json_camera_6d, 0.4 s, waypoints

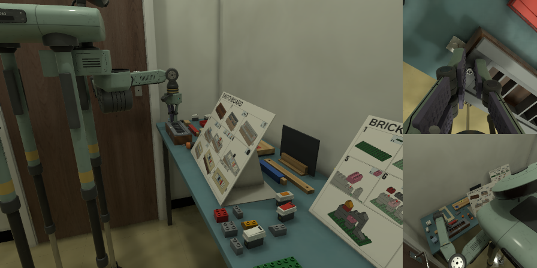R -154 -84 1374, 1 95 32, 81 18 -56, 10. Base. Camera 1184, -1 -95 -32
{"arm": {"position": [-0.154, -0.084, 1.374], "rotation": [0.592, -0.262, 0.763, 0.806, 0.182, -0.563], "gripper": 0.010}, "base": [0.000, 0.000, 0.000]}

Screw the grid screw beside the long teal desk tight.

{"arm": {"position": [-0.158, -0.083, 1.376], "rotation": [-0.083, -0.317, 0.945, 0.997, -0.034, 0.076], "gripper": 0.023}, "base": [0.000, 0.000, 0.000]}
